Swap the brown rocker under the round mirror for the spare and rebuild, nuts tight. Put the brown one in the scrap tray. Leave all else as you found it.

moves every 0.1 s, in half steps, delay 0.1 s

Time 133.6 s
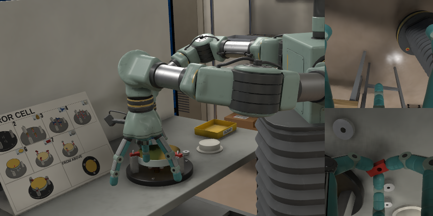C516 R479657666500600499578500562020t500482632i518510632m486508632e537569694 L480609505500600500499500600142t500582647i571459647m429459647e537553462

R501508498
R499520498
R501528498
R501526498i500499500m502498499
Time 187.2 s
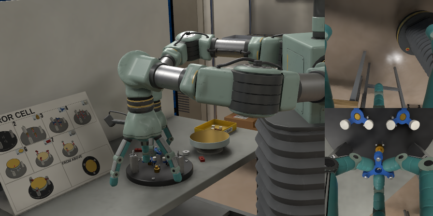C516 R483641613500600500575500434016t500484632i513507632m486508632e520562670 L480609504500600500499500600142t500582647i571459647m429459647e537554462

hold
Ri497497498m503497497
hold
hold
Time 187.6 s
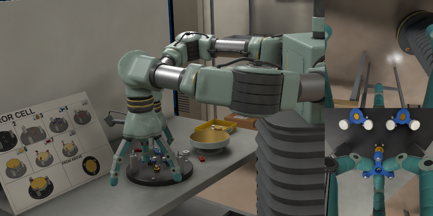C516 R484641613500600500575500434015t500484632i513507632m486508632e520562670 L480609504500600500499500600142t500582647i571459647m429459647e537553462

hold
R503498503
hold
R503498503
hold
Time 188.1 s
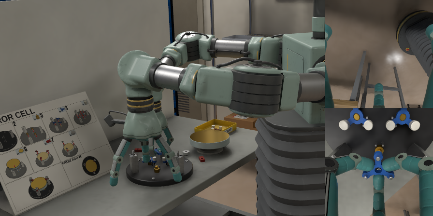C516 R484641613500600500575500434015t500484632i513507632m486508632e521562670 L480609504500600500499500600142t500582647i571459647m429459647e537554462

hold
R503512503
R503528503
R504544501500502500500
R506550500
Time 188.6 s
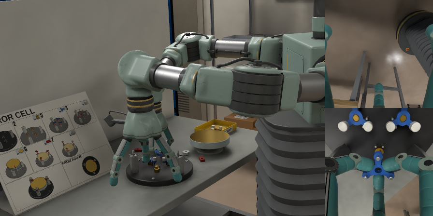C516 R484644613500600500575500434015t500484632i513507632m486508632e520565670 L480609504500600500499500600142t500582647i571459647m429459647e537554462

R506546500
R506538502
R501524502
R501512502499500502500
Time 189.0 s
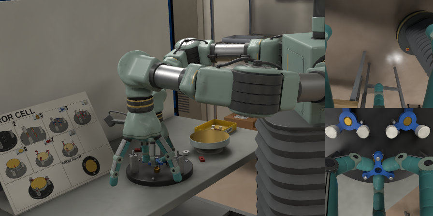C516 R484652613500600500574500433015t500484632i513507632m486508632e520569669 L480609504500600500499500600142t500582647i571459647m429459647e537554462

R502504501i496498498m503497499
R504502501
R504502499
R504504501
